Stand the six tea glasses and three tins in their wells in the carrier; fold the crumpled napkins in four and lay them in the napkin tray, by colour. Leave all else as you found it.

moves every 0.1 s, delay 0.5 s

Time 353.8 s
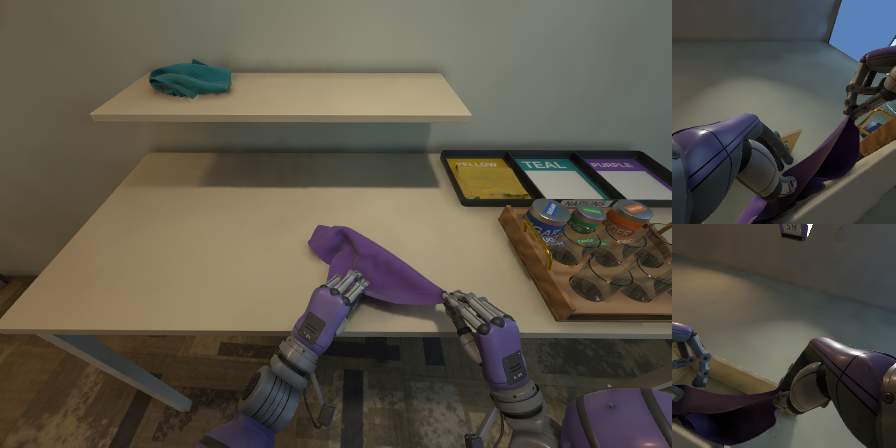C546 R545603310463517592494401515000t516540625i519551626m505543623r490543556e610562255 L508611319554536576479593471016t515469624i524437625m506438625r490460566e447605211 E500546

Lt500496500i500505500m500505500
Lt500496500i500505500m500505500
Lt500496500i500506500m500505500
Lt500495500i500506499m500505500
Lt500494500i500505499
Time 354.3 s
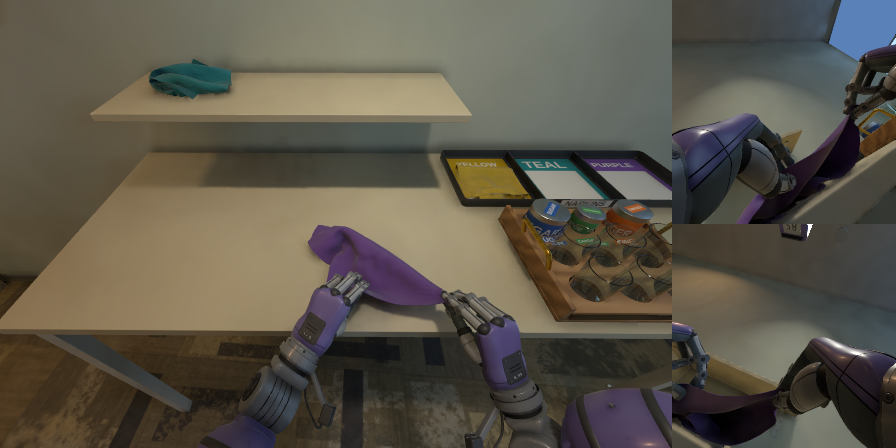C546 R545603310463517592494401515000t516540625i519551626m505543623r490543556e610562255 L508611319554536576479593471007t515464624i524442625m506443625r490460566e447605211 E500546

Li499503499m500503499
Lt500494498m499504498r500500499
L500499500t500493498i499504499m499505498r500500498
R500498501 L499496499
R500496501499500500500 L499493499i499503499r500500498
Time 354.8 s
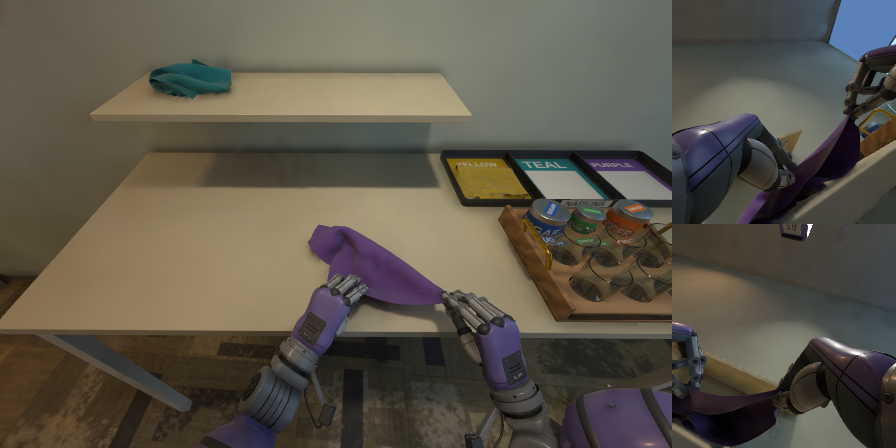C546 R545603310463517592494401515000t516540625i519551626m505543623r490543556e610562255 L508611319554536576479593471000t515462626i525450626m507449627r490460566e447605211 E500546

R501494501 L498490499
R501493502499500499500 L497487499
R501492502498500499500 L497486499
R501492502 L497486499
R501492502498500499500 L496486499
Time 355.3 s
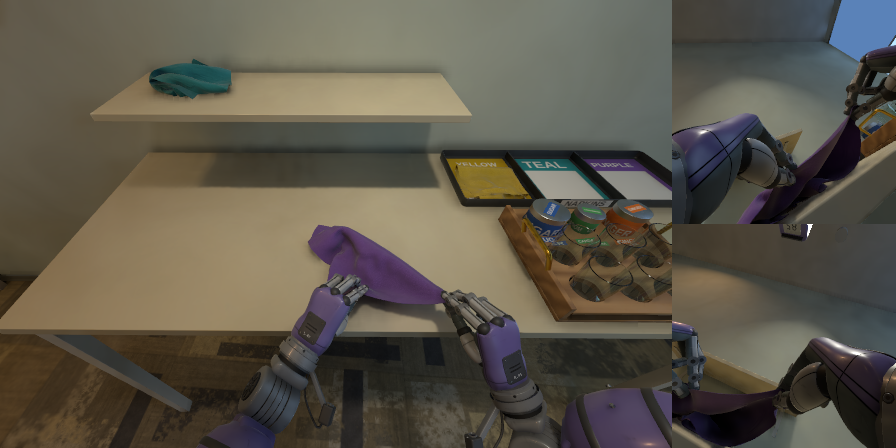C546 R545603310463517592494401516000t516540625i519551626m505543623r490543556e610561255 L508610319554536576479593471000t515462626i525451625m506450627r490460565e446605210 E500546

R501491502 L495485499
R501491502498500499500 L495486499
R501492502 L495486499501500499500
R501492502499500500500 L494486499
R502492502499500499500 L493487499501500499500
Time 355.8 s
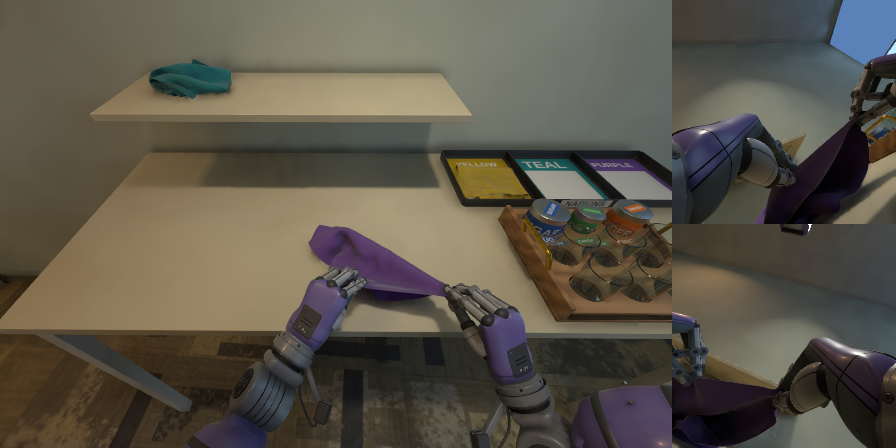C546 R545599311464520591493402518000t516540625i519551626m505543623r490543556e613557253 L506603318554536576479593470000t515461626i524450626m506450627r490460564e442605210 E500546

R502493501499500499500 L493487499502500499500m500504498
R503494501499500500500 L492487499
R503495501499500500500 L492489499501499500500
R503495501499500499500 L492491500501499499500
R503496501499501499500i500483492 L494493500
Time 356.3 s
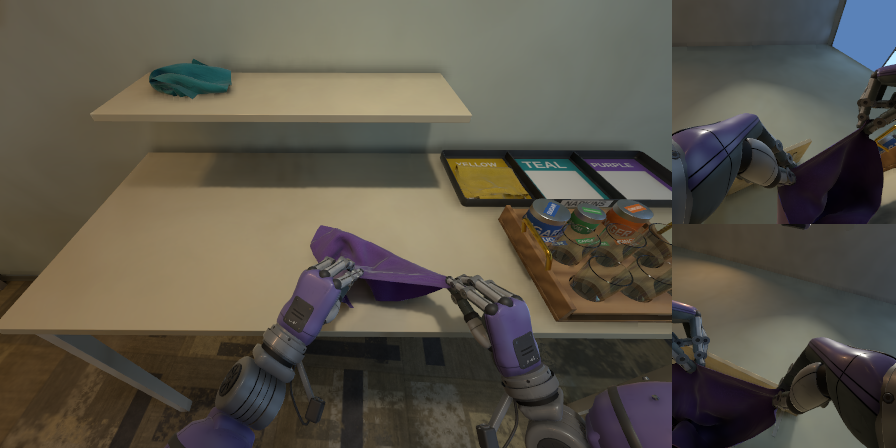C546 R545595312464523590492403521000t517540625i519551626m505543623r490543556e615554252 L504596318555535576480594471000t516461626i525450626m506450627r490460564e438604211 E500546

R503497501499501499500 L495495500501500500500
R503498500t500531484 L495497501
hold
R502501500500500500500m500498499
hold
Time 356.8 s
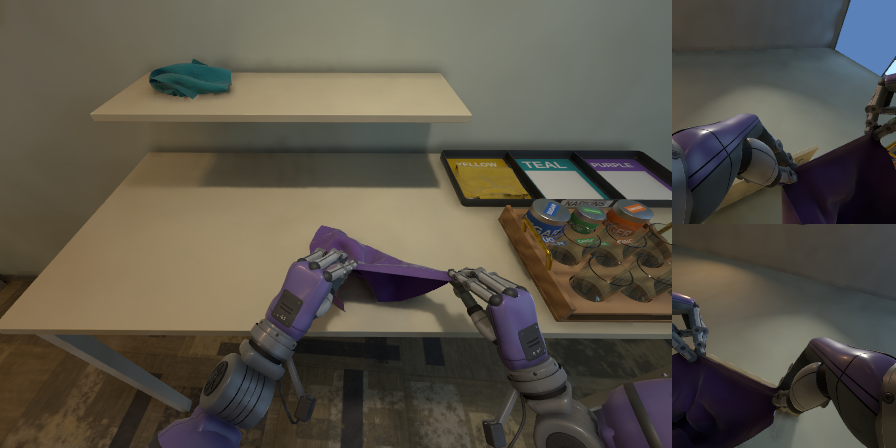C546 R546592313463525590491403523000t518542625i519552626m505542623r490543556e616551250 L501589317555532577482595473000t518461626i525449626m507451626r490460564e435604210 E500546

Rm500501501
hold
hold
hold
hold
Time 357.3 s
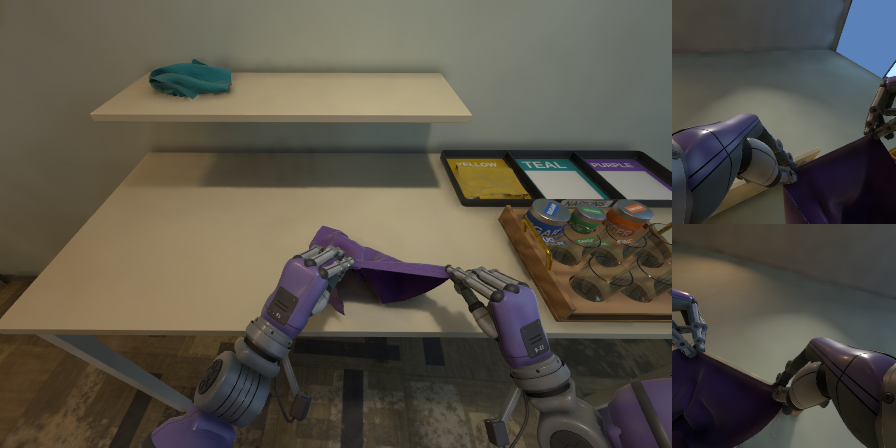C546 R546591313464526590490403524000t521547623i525556627m505533617r490543556e617550249 L500588317555532577482595474000t518461626i525449626m507451626r490460564e433603211 E500546

hold
hold
hold
hold
hold
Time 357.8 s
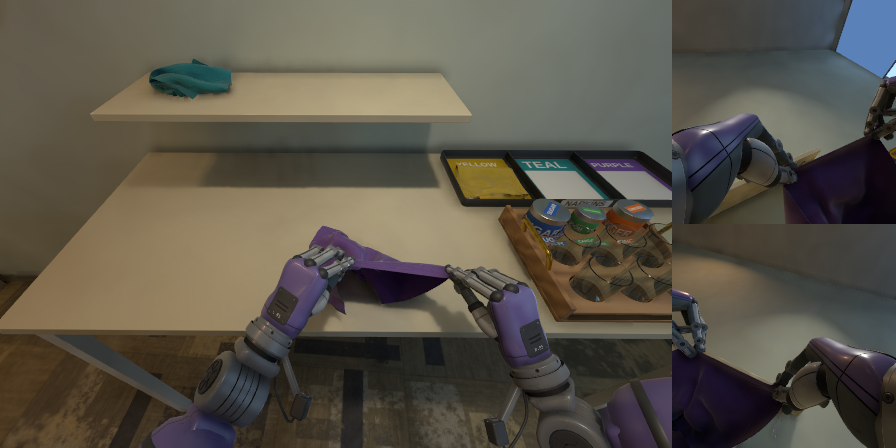C546 R546591313464526590490403524000t521547623i525557627m505534618r490543556e617550249 L500588317555532577482595474000t518461626i525449626m507451626r490460564e433603211 E500546

hold
hold
hold
hold
R493499500 L493500499
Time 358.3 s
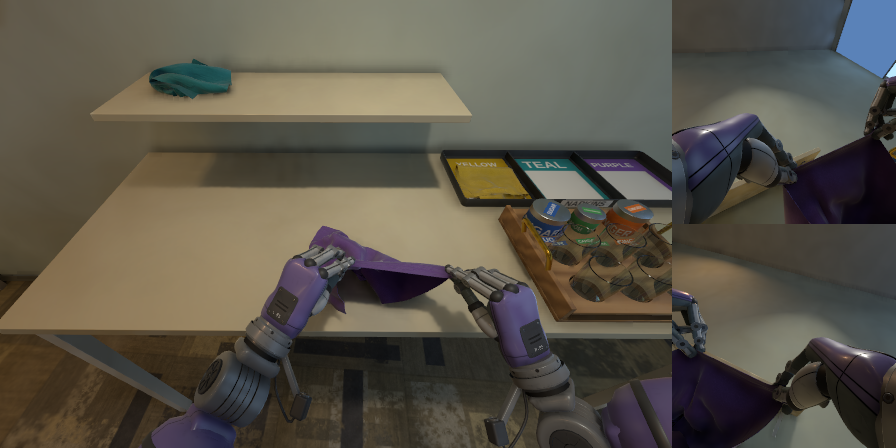C546 R546591313464526590490403524000t521547623i525557627m505534618r490543556e617550249 L500588317555532577482595474000t518461626i525449626m507451626r490460564e433603211 E500546

R482497501 L487500497
R474496500501500500500t499526486e490511516 L482501495
R469496499e487513519 L480501495e494496488
R468496499501500501500e486515518 L479501495
R468497498501500501500t503521488e484517517 L478500494
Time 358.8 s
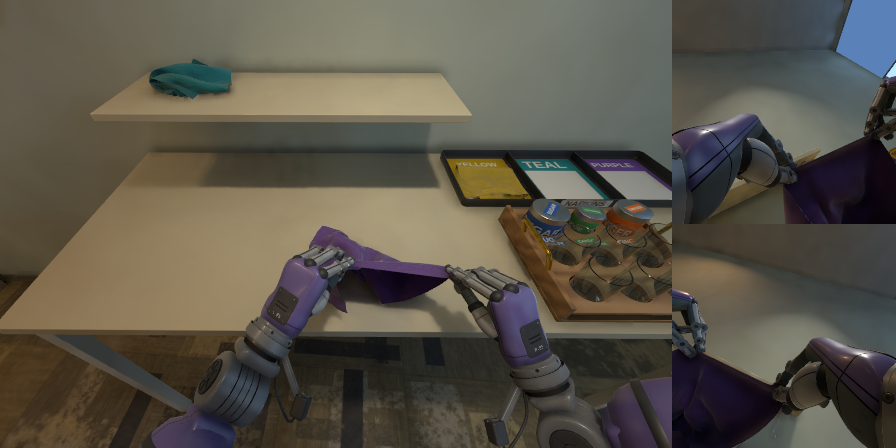C546 R545591313464526590490403524000t521547623i525557627m505534618r490543556e616551250 L500588317555532577482595474000t518461626i525449626m507451626r490460564e433603210 E500546

R472500496m500499499e485516514 L478501493
R477502494501500500500e486515511 L478503493
R480506492e486516509 L480506492
R483509491501500501500 L484508492e506497485
R492513492 L492513492501500500500e515500487
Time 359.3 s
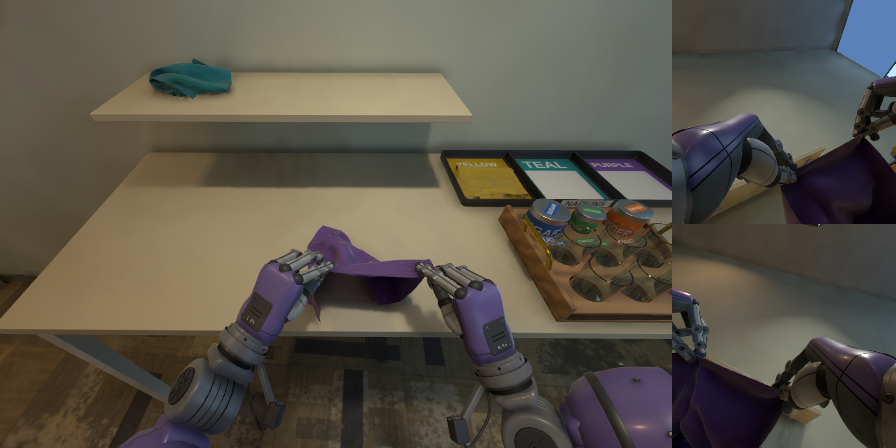C546 R532588313464525590491403523000t515553621i526555627m505535618r490543556e611556257 L491588315555532577482595474000t517461626i525449626m507451626r490460564e429601206 E500546

R501517493i494481492 L502517493501500499500e519501490
R509517495501499500500 L510516495502499499500e520503494
R514517497 L515516496502500499500e521504497
R517516498501500500500i498479491 L516516497501500499500e521504499
R517515498 L516515498501500499500e520503500
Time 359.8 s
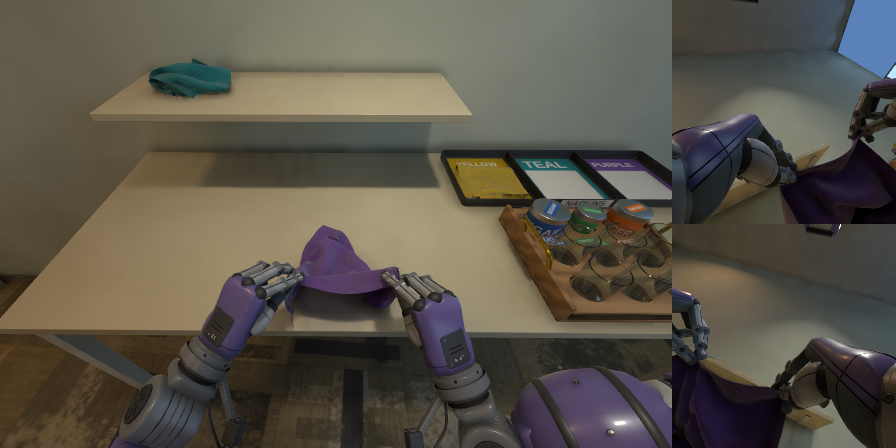C546 R519590310464523590492403521000t515553621i526555627m505535618r490543556e604565263 L480590311555532577482595474000t517461626i525450626m507451626r490460564e427598199 E500546

R517516497 L517516497501501499500e519503501
R516515496501500501500 L517515497502501498500e517502502
R517514495e503504490 L517515496502501498500
R517514495e504505486 L517514496503502498500
R517514495501501500500 L517514495503502498500
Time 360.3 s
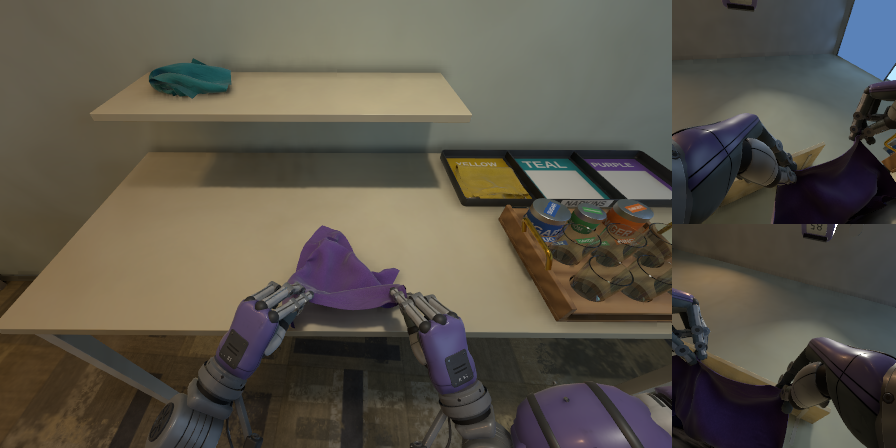C546 R524599307463521591492402520000t513553621i521556627m505535617r490543556e603568261 L485599308555528578484596477000t517461626i525450626m507451626r490460564e438600196 E500546

R517514495 L517514495503502498500
R517514494501500500500 L517514494502502498500
R516513493e502504490 L516513493502502498500e506502505
R513511492501500501500e502505487 L513512491503502498500e499502505
R510509491 L510511491503501498500e497502505
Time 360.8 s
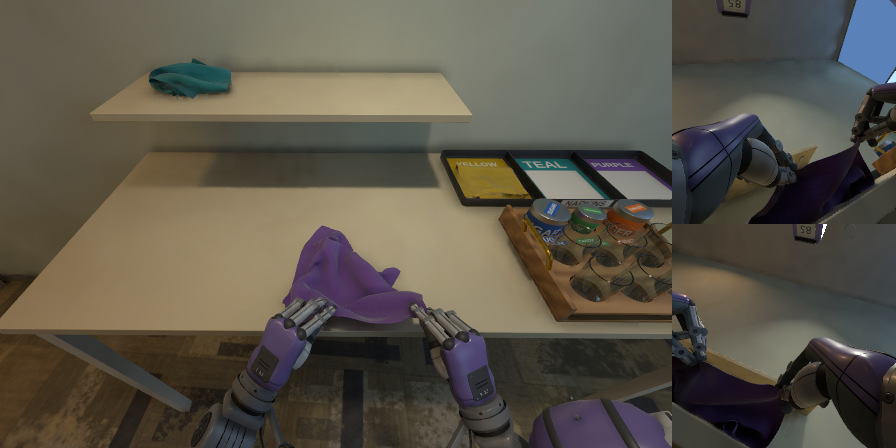C546 R533607305463520591493402518000t514553621i522556627m505535617r490543556e605569256 L494607306558523578487597481000t517461626i525450626m507452626r490460564e447601197 E500546

R507507491 L506508492503500498500e498501503
R505505493 L505505493502500498500e498501502
R502502496501500500500 L502503496
hold
L500500500
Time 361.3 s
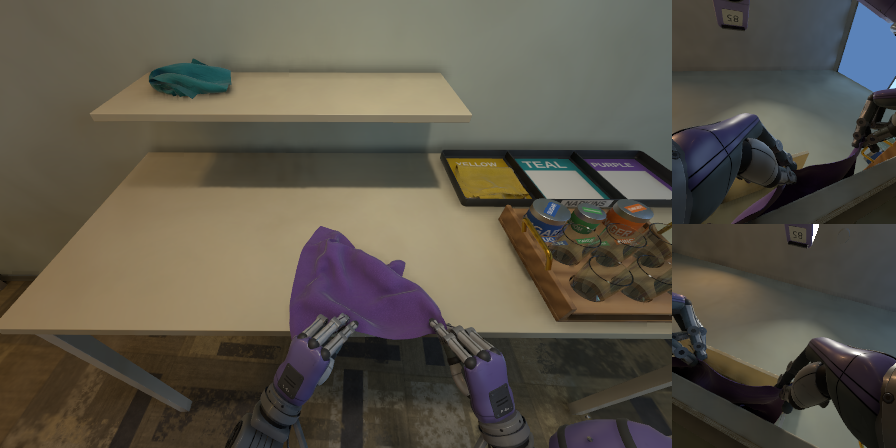C546 R542615301463517591494402516000t514553621i522556627m505535617r490543556e606572250 L503614302561515578491599488000t517461626i525450626m507452626r490460564e452602200 E500546

hold
hold
R500500500
R500501498 L500501498
R500502496 L500502496
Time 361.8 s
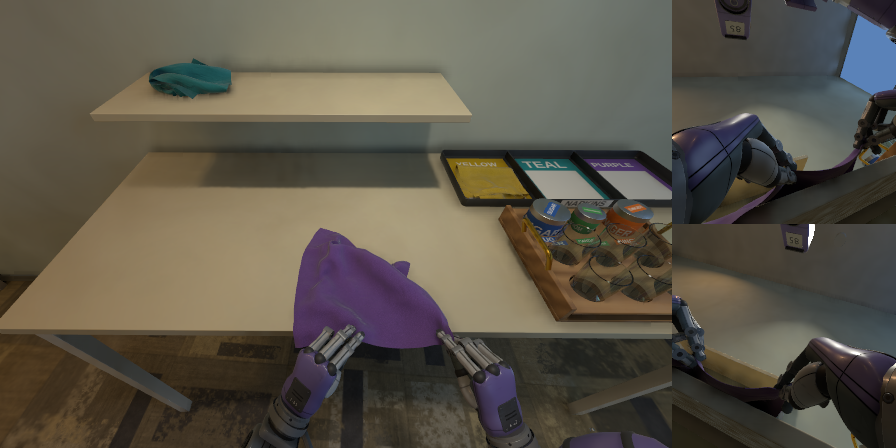C546 R544616298463517591494401515000t514553621i522556627m505535617r490543556e606572250 L505616299561512578493599490000t517461626i525450626m507452626r490460564e452602200 E500546

R500502495 L500502495
R500501495 L500501495
R500501494 L500501494
R500502495 L500502495
R500501497 L500501497
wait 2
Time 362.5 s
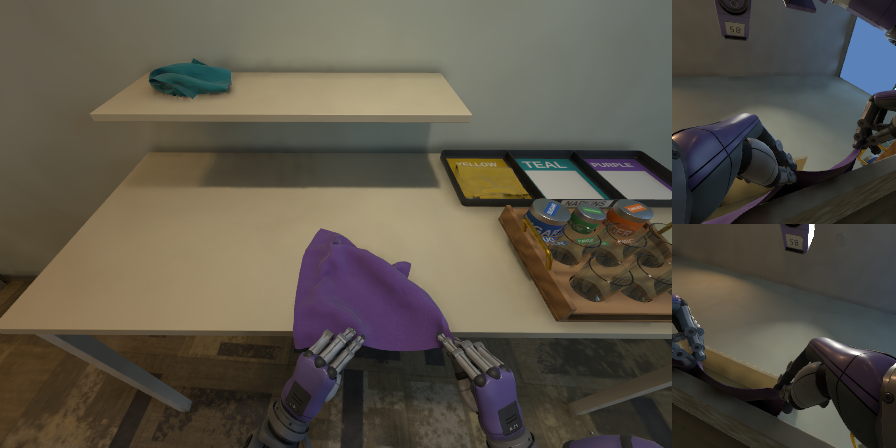C546 R544617297463516592494401515000t514553621i522556627m505535617r490543556e605573249 L505617298561513578493599490000t517461626i525450626m507452626r490460564e452602199 E500546

hold
Lt498495498i499502499m500501499
Lt498503499i501491502m500492500r500500501
Lt498511499i501486501m500482501r500500502
Lt499514499i500482500m499485500r500500502
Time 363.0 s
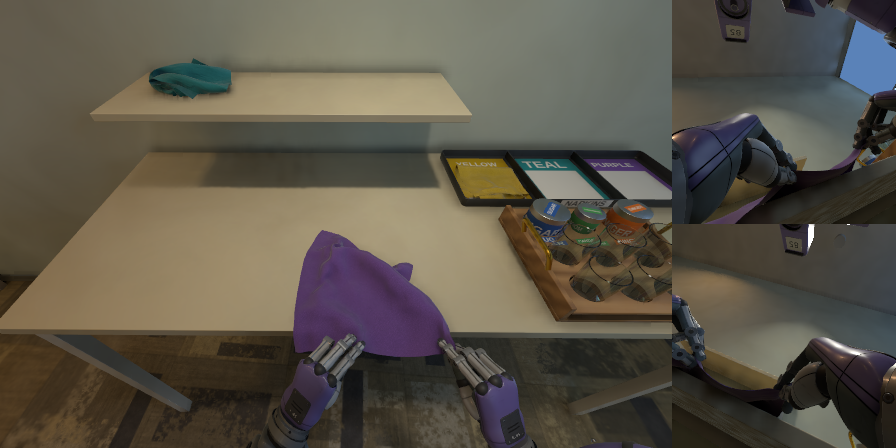C546 R544617295463517592494401515000t514553621i522556627m505535617r490543556e605573248 L505617296561512578493599490000t517461626i525450626m507452626r490460564e452601197 E500546

Li500487499m500487499
Li499492499
hold
Lm500499500
hold
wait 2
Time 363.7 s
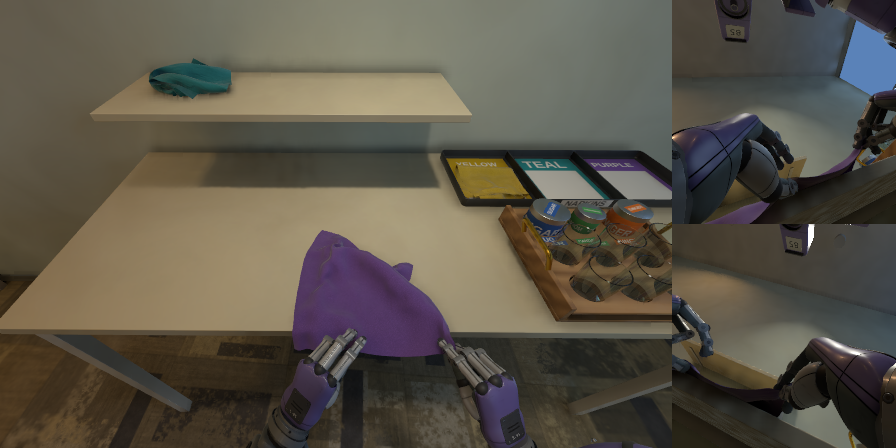C546 R544617295463516592494401515000t514553621i522556627m505535617r490543556e605573248 L505617296561512578493599490027t515475625i525433626m506433626r490460566e452601197 E500546

hold
Le495501502
Le489501504
Lt500499500e486502505
L498501499501498500500t500503500i500497500m500497500
L495503499501496500500t500499500i500500499m499500500
L492504498501494499500t500505500i500495500m500495500
L489504497502491499500t500503500i500496500m500497500
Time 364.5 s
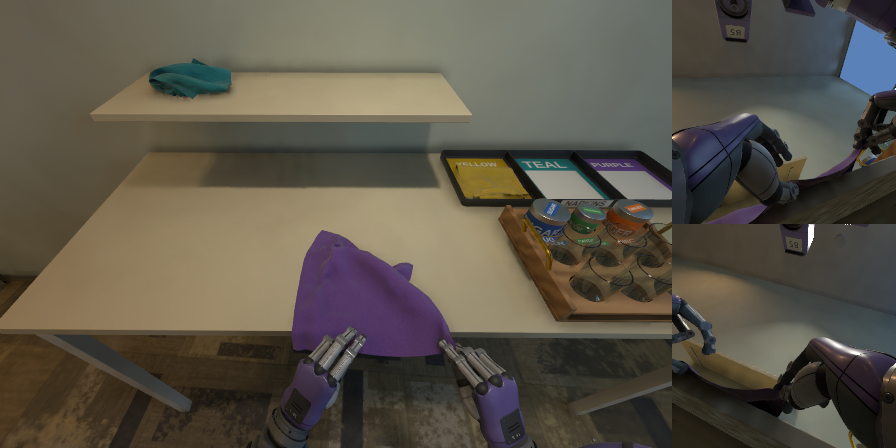C546 R544617295463516592494401515000t514553621i522556627m505535617r490543556e605573248 L505617296561512578493599490030t515476625i524431626m507431625r490460566e451602198 E500546

L487505498501491499500t500505500i500495500m500495500e506498495
L486504499501494499500t500507500i500494500m500494500
L485503500
L484503501500499500500e502499498
L484503502e506499498
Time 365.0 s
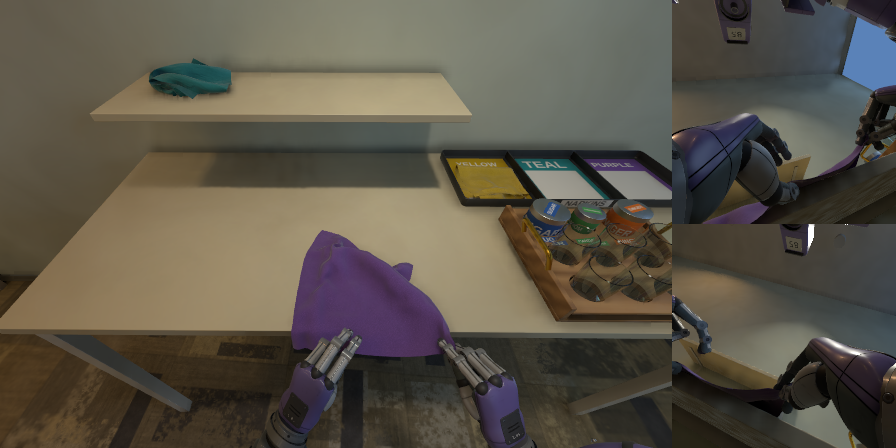C546 R544617295463516592494401515000t514553621i522556627m505535617r490543556e605573248 L503618295557511581494599491033t515477625i524429625m506429625r490460566e450601197 E500546

L484503502e505500499
L483503502
L483502502t501499500i500501500m500501500e499500501
L485502505e500501504
L488501509t500498500e501502506
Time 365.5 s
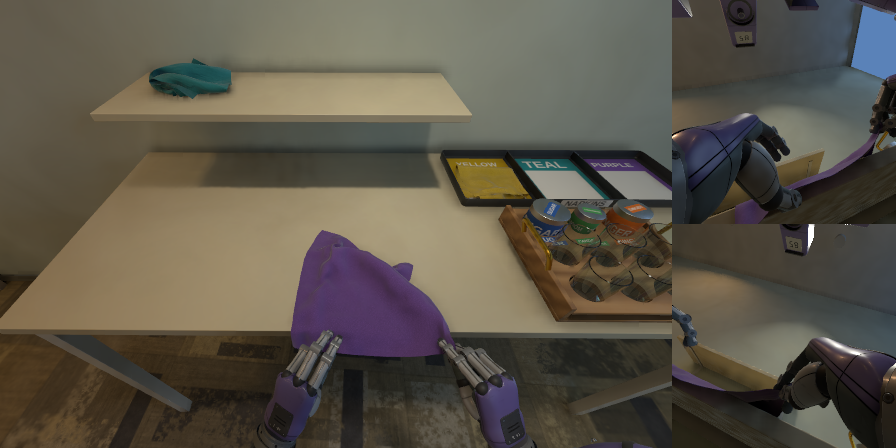C546 R544617295463517592494401515000t514553621i522556627m505535617r490543556e606573248 L495620295550509586496600492050t514485625i524421625m506421626r490460566e451601196 E500546

L490498509t500498500m500501500e501502505
L494495506t500494499i500503500m500503499r500500499e500501502
L497494503t500497500m500503500r500500501e499500499
L499493500t500496500i500505500m500505500r500500501e499499497
L500494499t500497500i500505500m500505500
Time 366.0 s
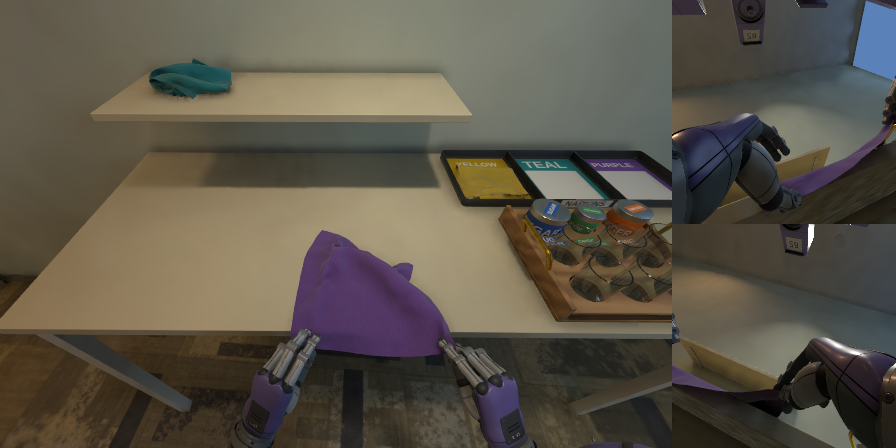C546 R544617295463516592494401515000t514553621i522556627m505535617r490543556e605573248 L485622297550509586496600492049t515485625i524421625m506421626r490460566e452601197 E500546

L500496499t500500499i500501500m500501500
L500498499t500495499i500502499m500502499r500500499
Lt500499500i500502500m500502500
Lt500499500m500502500
Lt500495500i500504500m500503500r500500498
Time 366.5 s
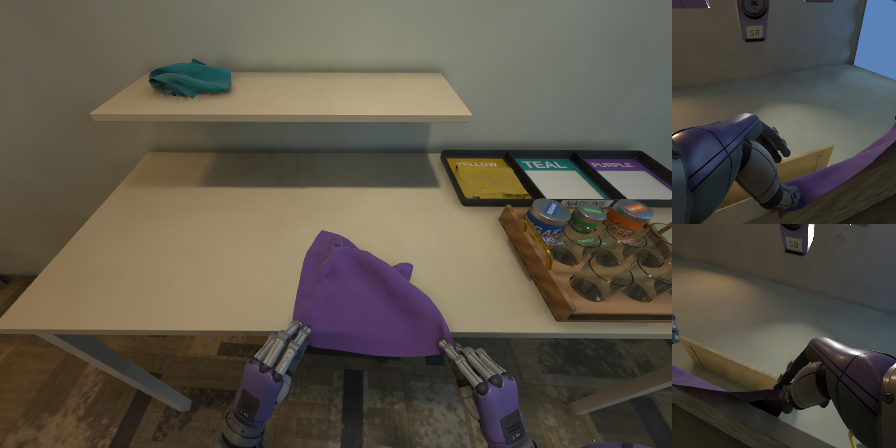C546 R544617295463516592494401515000t514553621i522556627m505535617r490543556e605573248 L483619299549509586496600492041t515480624i524425625m506425625r490460566e451601197 E500546

Lt500501500i500499500m500499500r500500501
L499500499r500500501
L498501497i500498500
L497501496501500500500t500504500i500497500m500497500
L497501495
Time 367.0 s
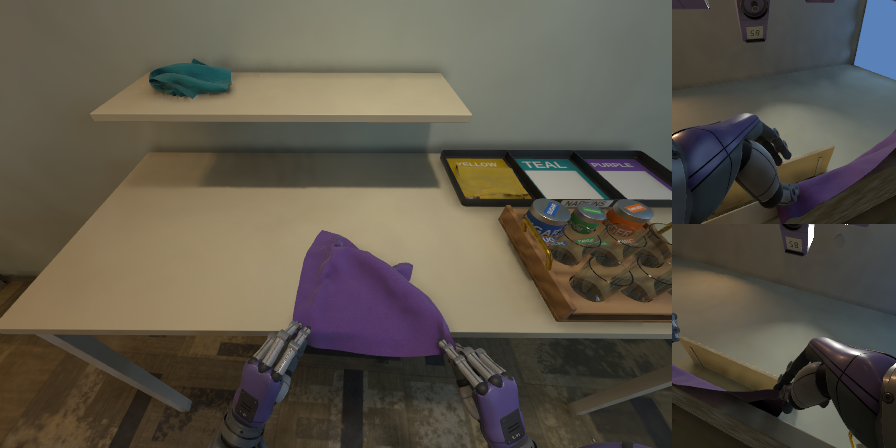C546 R544617295463516592494401515000t514553621i522556627m505535617r490543556e605573248 L483618299549509586496600492033t515477624i524429625m506429625r490460565e451601196 E500546

L497502495501500499500
L497502496
L498502497t500505500i500496500m500495500
L498504498
L498505499m500497500
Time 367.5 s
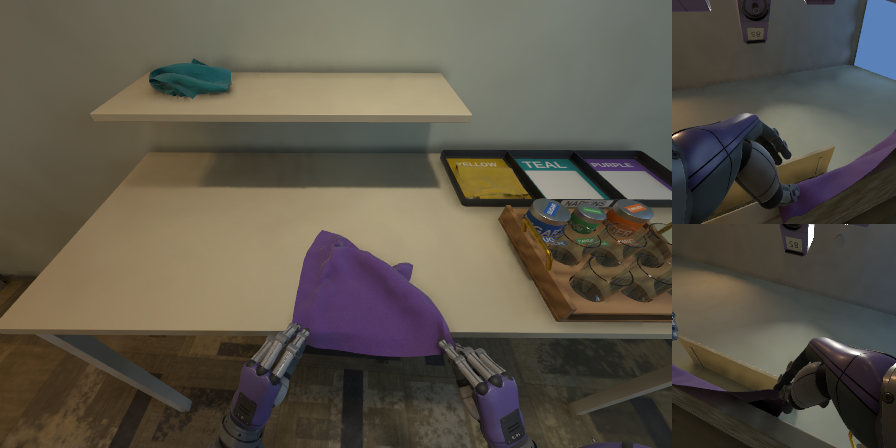C546 R544617295463516592494401515000t514553621i522556627m505535617r490543556e605573248 L482618298549508587496600493037t515479624i524427625m506427625r490460566e451600195 E500546

L498505499
L498505500t500504500i500496500m500496500
L498506501t500505500i500495500m500495500
L499505501
L500505501i500498500
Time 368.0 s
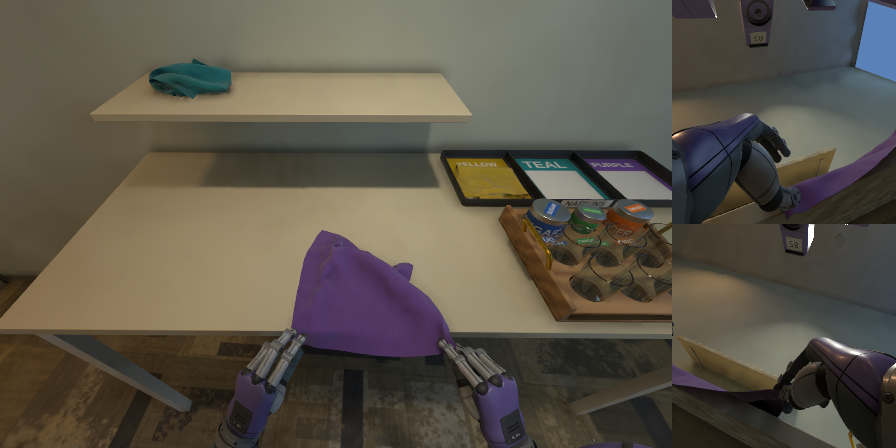C546 R544617295463516592494401515000t514553621i522556627m505535617r490543556e605573248 L480620296549507587497600493047t515484624i524423625m506422625r490460566e451601195 E500546

L500504502i500499500
L500503504
L501502505
L501501506
L501501506
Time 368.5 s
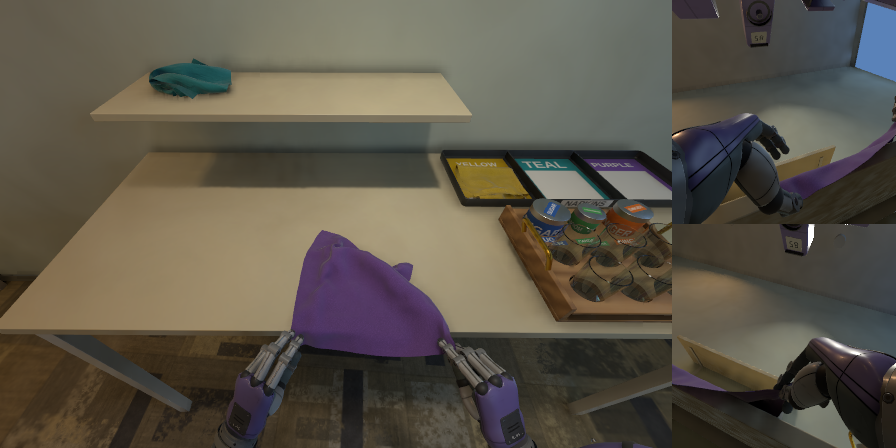C546 R544617295463517592494401515000t514553621i522556627m505535617r490543556e605573248 L480622296549507587497600493057t515489624i524418625m506417625r490460566e451601197 E500546

L501500505
L501500505
L501500506
L501500506t500499500
L502499505i500501500m500501500
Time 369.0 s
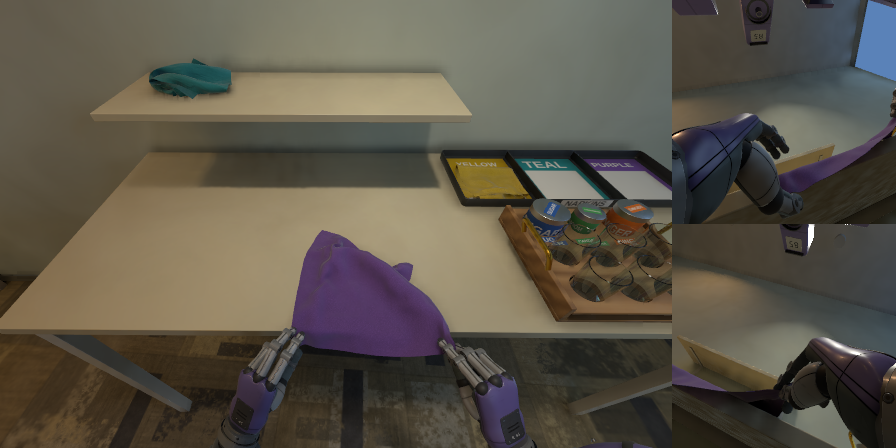C546 R544617295463516592494401515000t514553621i522556627m505535617r490543556e605573248 L480624298549507587497600493058t515490624i524417625m506417625r490460566e451602200 E500546

L502498505
L501497505e497501503
L501497503e496500501
L500497499t500494500i500502500m500502500r500500499e498499497
L499496496t500497500r500500501e499499495
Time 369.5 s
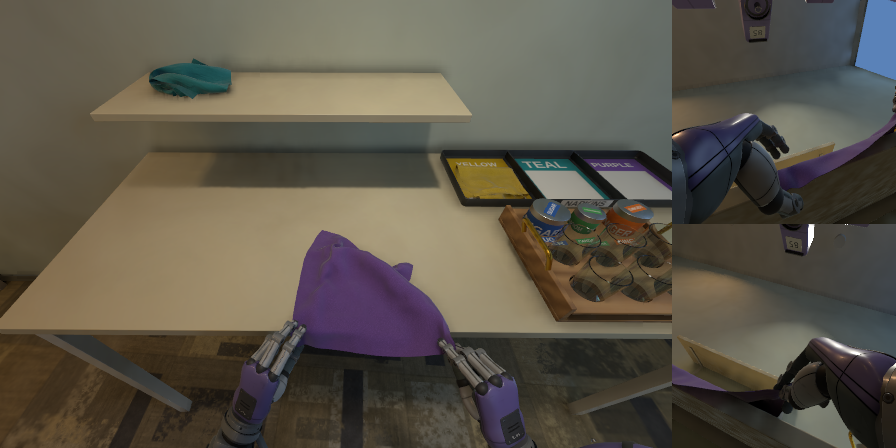C546 R544617295463517592494401515000t514553621i522556627m505535617r490543556e605573248 L480624301549507587497600493058t515490624i524417625m506417625r490460566e452603202 E500546

L499496496t500497500r500499500
L500496496i500502500m500501500r500500501
L500497495i500501500
L500497495t500495500i500503500m500503500r500500499
L499497496t500497500i500503500m500504500r500500499
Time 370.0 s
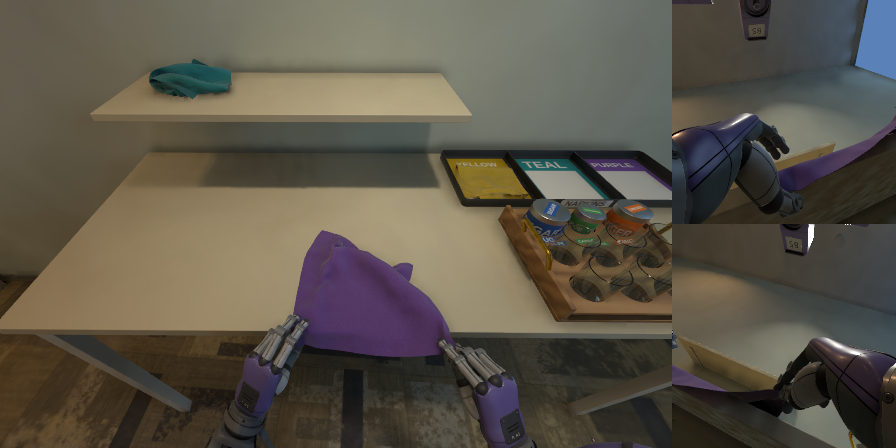C546 R544617295463517592494401515000t514553621i522556627m505535617r490543556e605573248 L481622303549508587497600493053t515486624i524419625m506419625r490460566e451603201 E500546

L499497496t500497500m500502500
L499496496i500503500m500503500r500500501
L500496496t500500501i500501500m500501500
L500496497t500495500i500503500m500503500r500500499
L500496497t500497500i500504500m500503500r500501500
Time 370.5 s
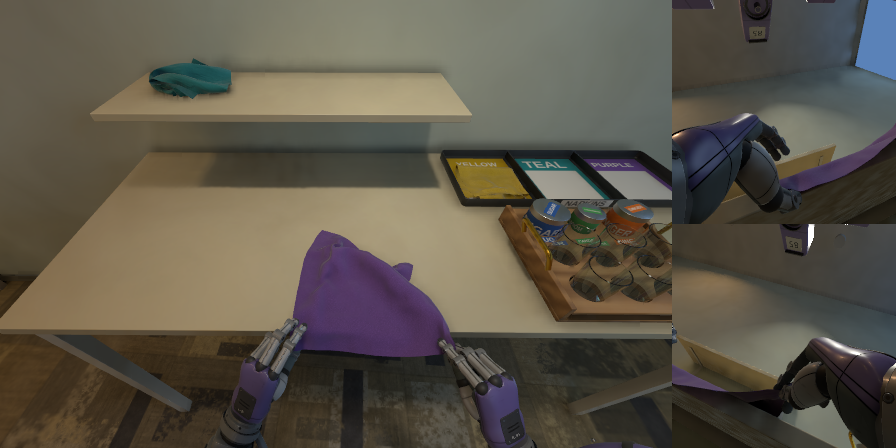C546 R544617295463516592494401515000t514553621i522556627m505535617r490543556e605573248 L481621300549508587497600493048t515484624i524421625m506420625r490460566e451602199 E500546

L500497497t500496500i500505500m500505500r500501500
Li500501500m500501500r500500501
L500499500t500494499i500502499m500502499r500499498
Lt500501500i500501500m501500500r500499500
Lt500497500i500503500m500502500r500500499
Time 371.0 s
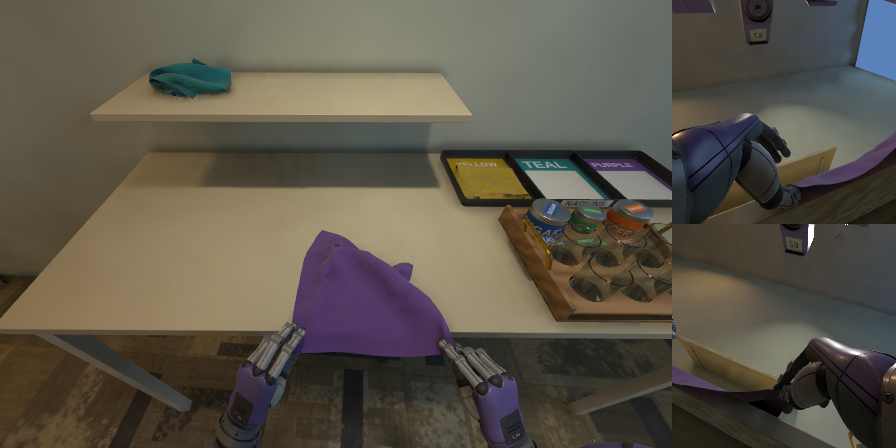C546 R544617295463516592494401515000t514553621i522556627m505535617r490543556e605573248 L481618298549507587497600493039t515479624i524426625m506425625r490460566e451601196 E500546

Lt500494499i499504500m500504500r500500498
L500501500t500501500i500499500m500501500r500500501
L501504500i500498500
L503508500
hold
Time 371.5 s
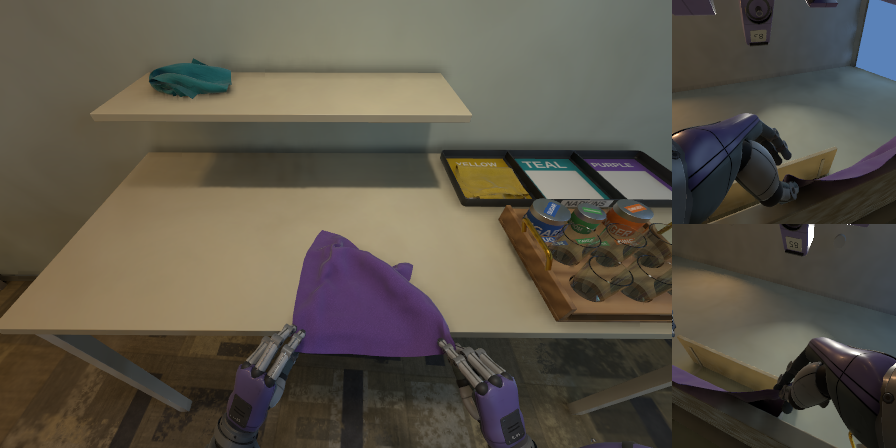C546 R544617295463516592494401515000t514553621i522556627m505535617r490543556e605573248 L481618298549508587497600493032t515476624i524430625m507428625r490459565e451601195 E500546

L501502500
hold
Lt500496500i500504500m500504500
hold
Lt500496500i500504500m500504500
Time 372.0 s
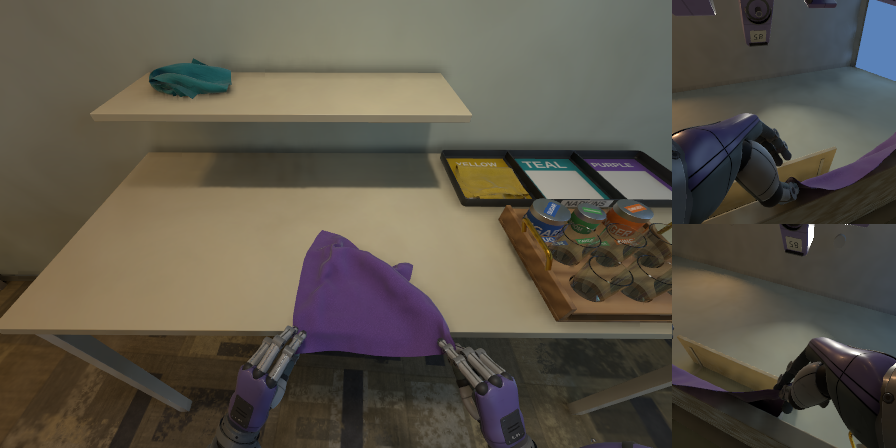C546 R544617295463517592494401515000t514553621i522556627m505535617r490543556e605573248 L481620298549507587497600493032t515476624i524430625m507430625r490460566e451601196 E500546

Lt500496500i500504500m500504500
Li500504500m500504500
Lt500497500i500504500m500504500
Lt500497500i500504500m500504500
Lt500497500i500504500m500504500
Lt500497500i500504500m500504500
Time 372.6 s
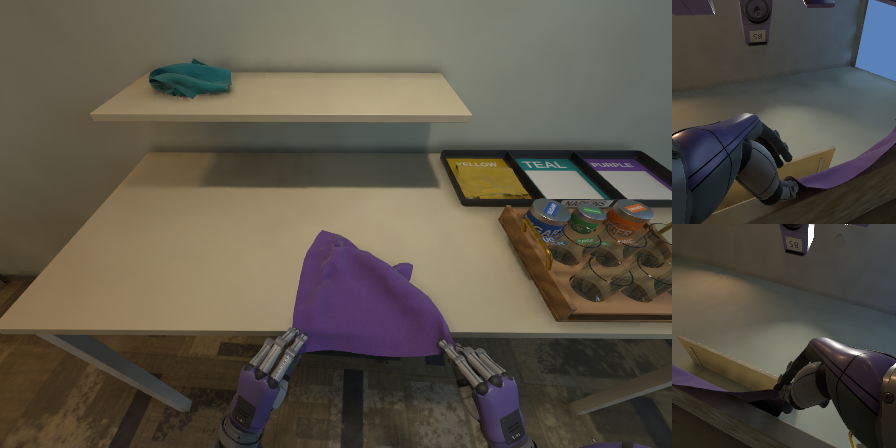C546 R544617295463516592494401515000t514553621i522556627m505535617r490543556e605573248 L481620298549507587497600493024t515473624i524434625m507434625r490460566e451601196 E500546

Lt500496500i500505500m500504500
Li500505500m500504500
Lt500496500i500505500m500505500
Lt500496500i500505500m500505500
Lt499496500i500505500m500505500
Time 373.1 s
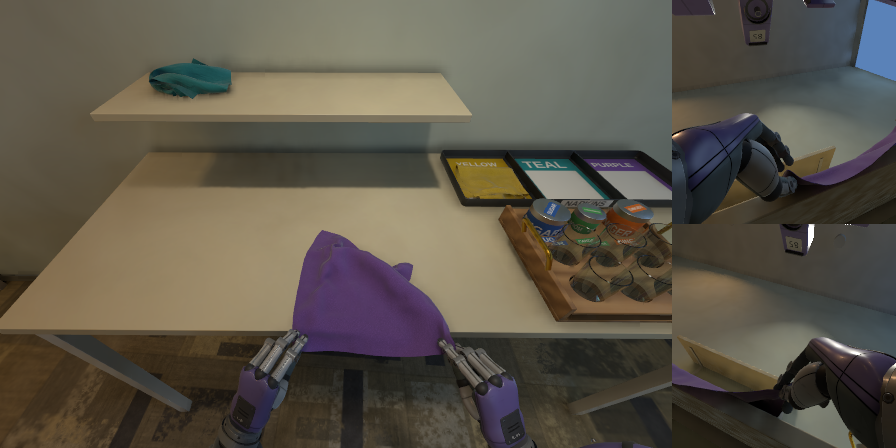C546 R544617295463516592494401515000t514553621i522556627m505535617r490543556e605573248 L481620298549507587497600493013t515468624i524440625m507440625r490460566e451601196 E500546

Lt499496500i500505499m500505500
Lt500496500i500505499m500505500
Lt500494500
Lt500493499
Lt500493498i498503499m499504498r500500499
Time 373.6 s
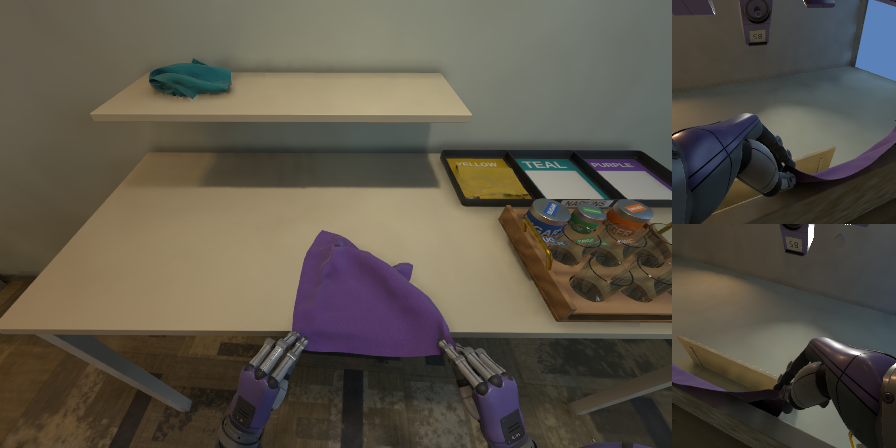C546 R544617295463516592494401515000t514553621i522556627m505535617r490543556e605573248 L481620298549507587497600493001t516463624i524447626m507447625r490460566e451601196 E500546

Lt501488496i498505498m499507496r500500497
Lt501484494i497507497m498509495
Lr500500497
Lm499508496r500500497
hold
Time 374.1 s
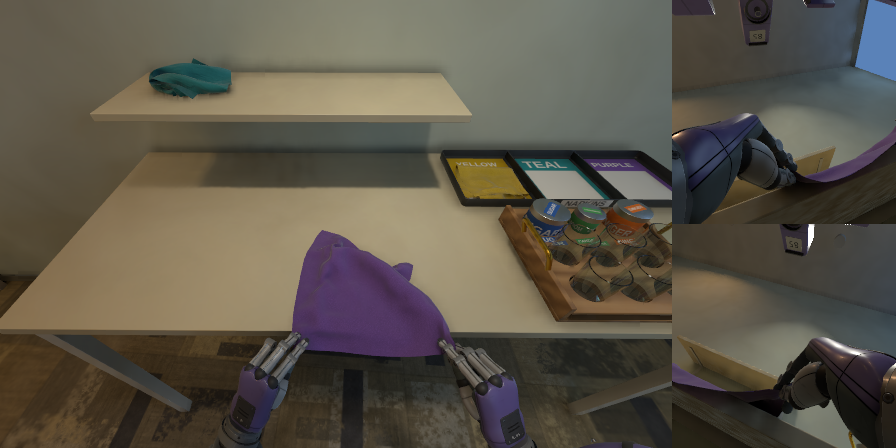C546 R544617295463516592494401515000t514553621i522556627m505535617r490543556e605573248 L481620298549507587497600493000t515461626i525451625m507450627r490460566e451601196 E500546

Lr500500497
hold
Lr500499497
R500497503499500500500 L500496502r500499497
R499492507498500500500 L500490506498500500500
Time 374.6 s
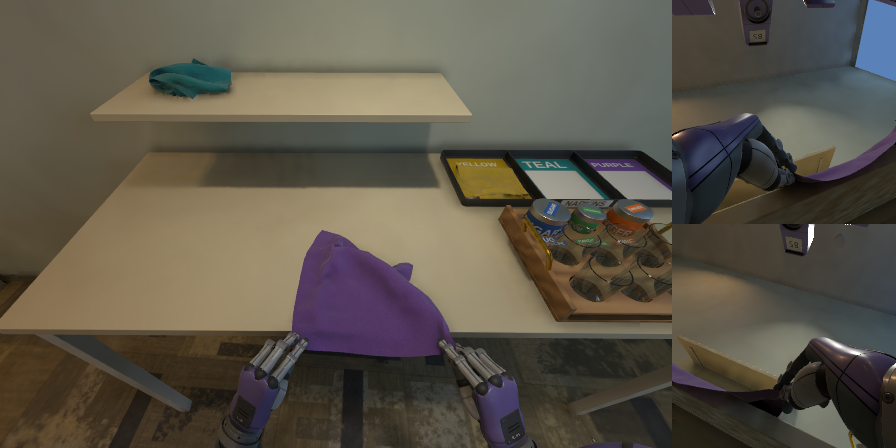C546 R544617295463516592494401515000t514553621i522556627m505535617r490543556e605573248 L481620298549507587497600493000t515461625i524451625m506452626r490459561e451601196 E500546

R498486511497500501500 L500483509495500500500r500499498e495497493
R498481514496500501500 L500478511494500500500e493496491
R497479517496500501500 L500475513493500500500r500499499e493497493
R497479518495500501500 L501474515493500500500r500499500e492498495
R497479519494500501500 L500475517493499500500e490500500
R497478520494500501500 L500476519493499500500
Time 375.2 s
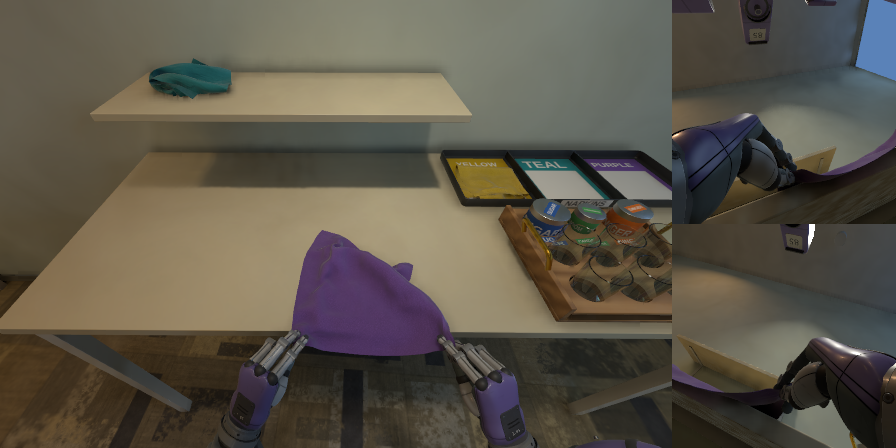C546 R544616296463518591494402517000t514553621i522556627m505535617r490543556e606572249 L481618299549508586497600492000t515461625i524451625m507452626r490458557e451601196 E500546

R496478521494500500500 L500478520493500500500
R496479522494500500500 L500479520492500500500
R496480521494500500500 L500479521492500500500
R496480520494500500500 L500480521493500500500
R495481519494499500500 L500481520493500501500
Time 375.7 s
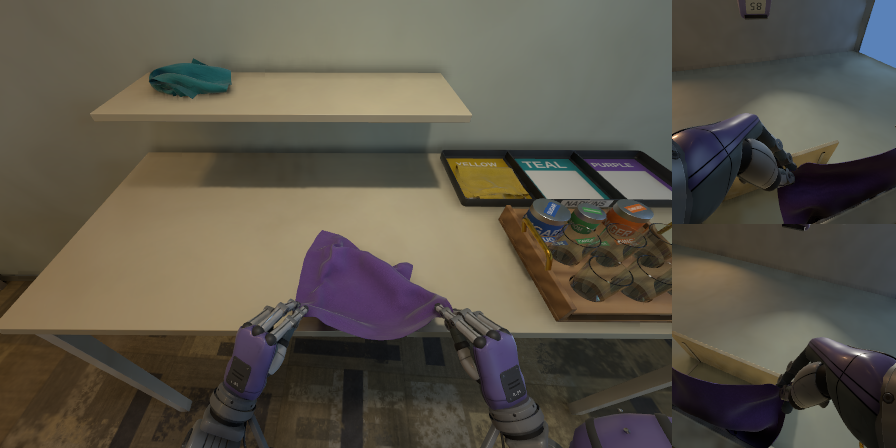C546 R542604307463527589496404527000t514553621i522556627m505535617r490543556e613561250 L482604308549521584497597478000t515461625i524451625m507452626r490457556e445600194 E500546

R496484518494500500500 L500484517494500500500
R497488514496500500500 L500487513495500500500
R498490511497500501500 L500490511496500500500
R499493507 L500493507
R500498503499500500500
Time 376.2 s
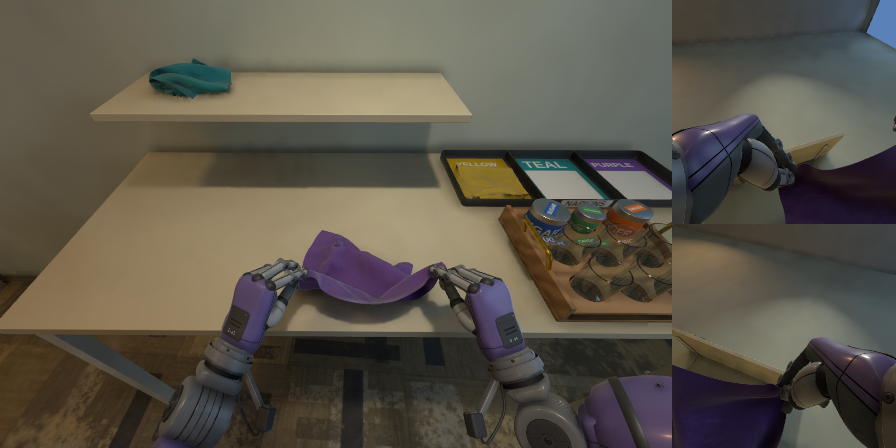C546 R540594317463536586496407537000t514553621i522556627m505535617r490543556e615555250 L482594318549532581496594465000t515461625i524451625m507452626r490457556e436602201 E500546

hold
hold
hold
hold
hold
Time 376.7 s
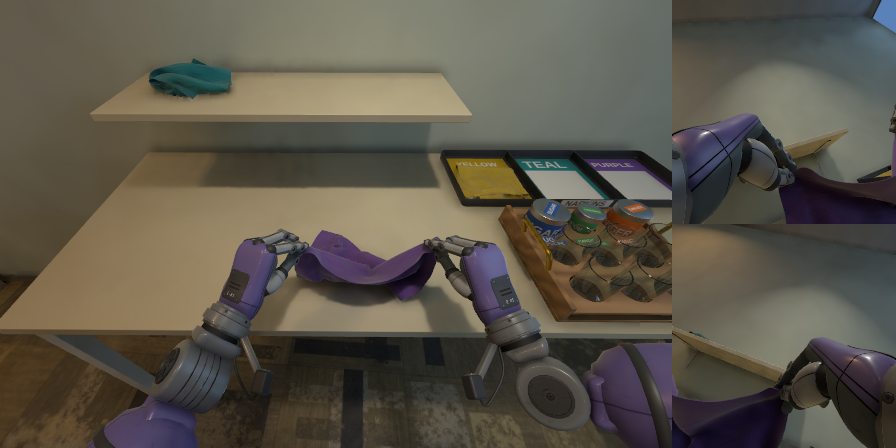C546 R538588324463542583497410544000t514553621i522556627m505535617r490543556e616551251 L482588325549539578496590457000t515461625i524451625m507452626r490457556e426601212 E500546

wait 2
L500501501499500500500
hold
L500501500
hold
L499501500499499501500
hold
L500501500
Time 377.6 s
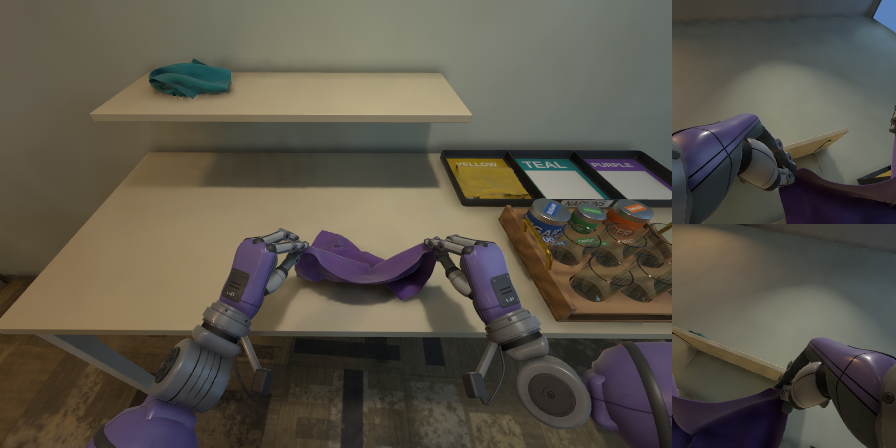C546 R538588324463542583496410544000t514553621i522556627m505535617r490543556e616551251 L482588325549539578496590457000t515461625i524451625m507452626r490457556e425601212 E500546

L500501501
L499501501
L499501501499499500500
L499501500
L499500500
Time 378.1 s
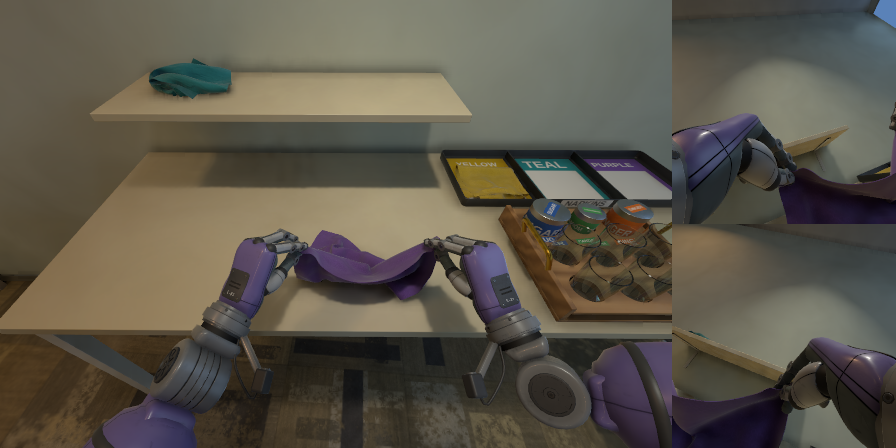C546 R538588324463542583496410544000t514553621i522556627m505535617r490543556e616551251 L482588325548541578496590456000t515461625i524451625m507452626r490457556e425601212 E500546

hold
L499499501
L499499501501499500500
hold
L499499500
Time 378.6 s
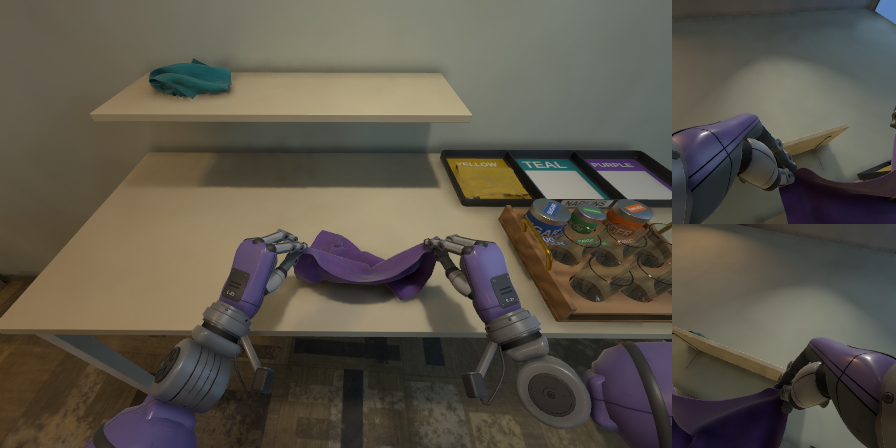C546 R538588324463542583496410544000t514553621i522556627m505535617r490543556e616551251 L481589325548541578496589455000t515461625i524451625m507452626r490457556e425601212 E500546

L499499500500500499500
hold
L500499500501500500500
hold
L501499499
